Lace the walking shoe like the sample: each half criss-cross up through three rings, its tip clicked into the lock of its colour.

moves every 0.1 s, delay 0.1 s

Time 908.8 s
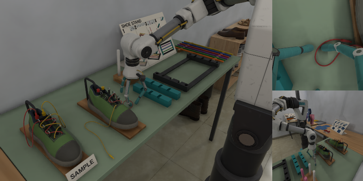C533 R498657461500600500400500496079t500484700i513508700m407553695e579546483

R501499499t500500499
R503499499
R507499500
R510498500
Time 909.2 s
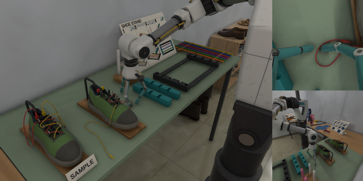C533 R499657461503600502400503496079t500484700i513508699m407553695e577546482

R511499500
R510498500
R510499501
R510499501
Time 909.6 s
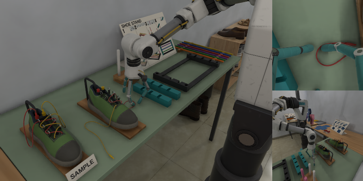C533 R502657461503600502400503496079t500484699i513508699m407553695e580546483

R510499500
R510499500
R511499500
R511499500
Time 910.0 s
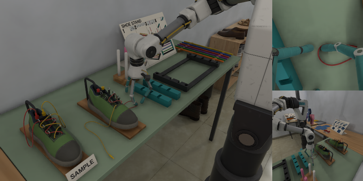C533 R505657462503600502400503496079t500484699i513508699m407553695e583546484

R511499499
R511499500
R509499500
R507499499
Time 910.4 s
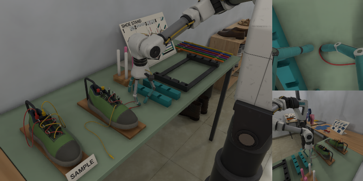C533 R509657462503600502400503496079t500484699i513508699m407553695e586545484

hold
R502499499
hold
hold
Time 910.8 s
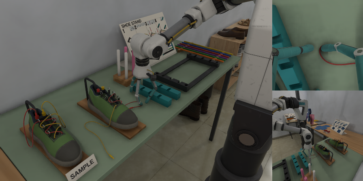C533 R511657462503600502400503496079t500484699i513508699m407553695e588545485

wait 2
R498499499
R496498499
R494497498
R493496498
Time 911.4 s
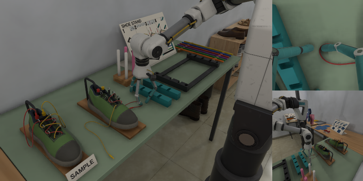C533 R511657462503600502400503496079t500484699i513508699m407553695e587545485

R494493498
R496488498501501500500
R496480496500506501500
R495475493499513502500
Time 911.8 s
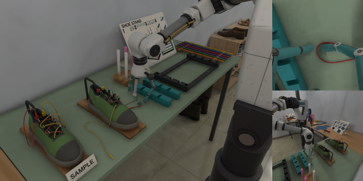C533 R508656462503600502400503496079t500484699i513508699m407553695e586545485

R494474492499518503500e505491503
R494477491499521502500
R495484493500522502500
R495491493500523501500
